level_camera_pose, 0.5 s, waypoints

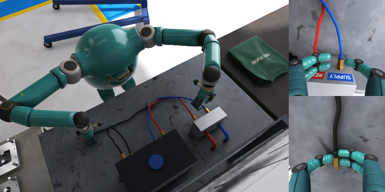R -345 986 345, -15 99 1, 52 9 -85, 10, tips 0 -16 129, 12 10 130, -12 12 130. L 256 897 476, 3 99 -10, 85 3 52, 30, tips 0 25 129, 12 -22 130, -12 -22 130. Base. Camera 998, -4 86 52, 100 5 0
R414747336485599501552509415010t500500500i500500500m500500500 L564724369503599490585503552030t500500500i500500500m500500500 B500500500

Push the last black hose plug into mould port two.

R404744332485599501552509415000t500516490i500485490m500487493 L542720370507600495562500578033t500502500i500498500m500498500
